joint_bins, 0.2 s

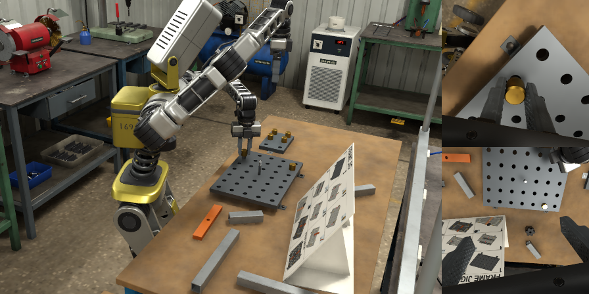R joints 134 -5 -92 48 -51 114 -119, 400 43 448, 0 0 -100, 0 100 0, 110. L joints 69 63 -79 133 -102 91 -8, 315 214 65, 0 0 -100, 98 22 0, 24. Torso joints 430. Base. Camera 344 -1489 915, -6 90 -44, 99 9 4

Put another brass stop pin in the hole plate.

128 129 128 129 128 128 129 255 130 129 130 130 132 130 128 33 128 128 128 128
